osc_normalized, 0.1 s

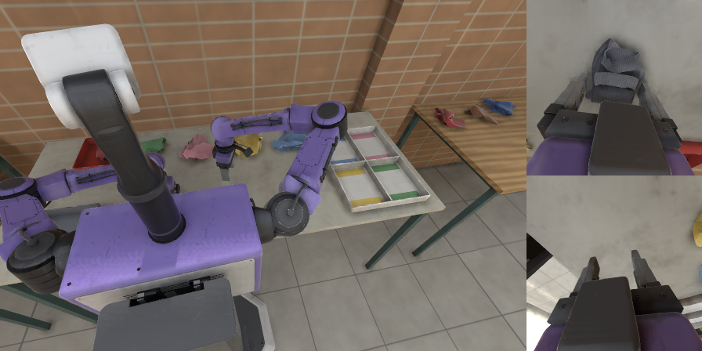R 428 -147 953, -1 0 -100, 93 -37 -1, 60. L 420 109 845, -1 1 -100, 10 99 1, 94. Base. Camera -209 -112 1667, 63 -18 -76, -23 -97 3

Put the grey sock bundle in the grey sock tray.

[0.000, 0.000, 0.000, 0.000, 0.000, 0.000, -0.28, 0.003, 0.000, -0.039, 0.000, 0.000, 0.000, -1.00, 0.000, 0.000, 0.000]
